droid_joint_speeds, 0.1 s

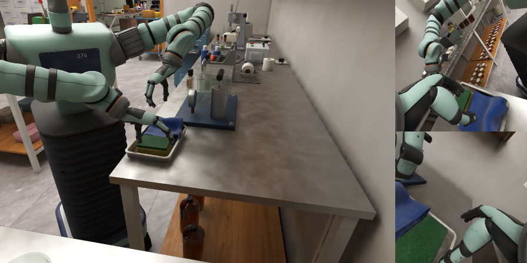R joints 106 38 -91 99 -135 39 -120, 536 103 71, 5 29 -96, 74 64 23, 81, tips 13 -10 103, 18 88 105, 3 90 106. L joints 117 94 -100 130 134 -50 -13, 408 182 126, 0 0 -100, -29 96 0, 46, tips 13 -10 105, 18 -68 105, 3 -69 105. Torso joints 183. Camera 1082 -151 427, -71 52 -48, 58 82 3

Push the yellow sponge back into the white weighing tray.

[-0.01, -0.06, -0.01, -0.09, 0.03, -0.03, -0.03, 0.00, 0.000, 0.000, 0.000, 0.000, 0.000, 0.000, 0.000, 0.000, 0.000, 0.00, 0.00, 0.00, 0.00, 0.00, 0.00, 0.00, 0.42, 0.000, 0.000, 0.000, 0.000, 0.000, 0.000, 0.000, 0.000, 0.000, 0.000]
